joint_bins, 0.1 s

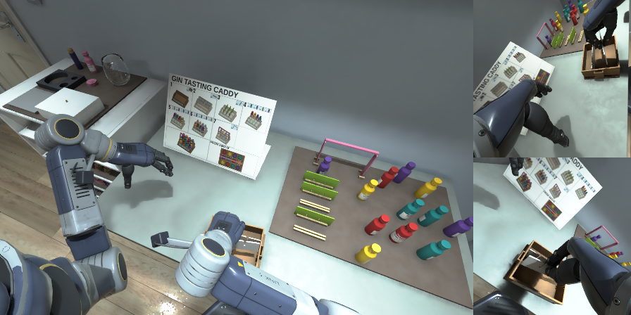R joints -38 15 -36 104 -29 -108 70, 304 74 123, 0 0 -100, 99 -14 0, 0, tips 15 39 125, 24 51 126, 6 53 125, -11 43 56, -22 42 51. L joints 43 29 -13 97 50 -115 -65, 428 301 183, 0 0 -100, -50 87 0, 96, tips 15 12 123, 21 -106 124, 4 -106 125, -13 -107 122, -28 -104 102. Torso joints 635. Base. Camera 108 11 710, 63 7 -78, 12 -99 0

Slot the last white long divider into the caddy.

128 127 128 128 128 130 128 0 128 128 128 128 128 128 128 128 128 128 128 128 128 128 128 128 128 128 128 128 128 128 255 128 128 128 128 128 128 128 128 128 128 128 128 128 128 128 128 128 128 128
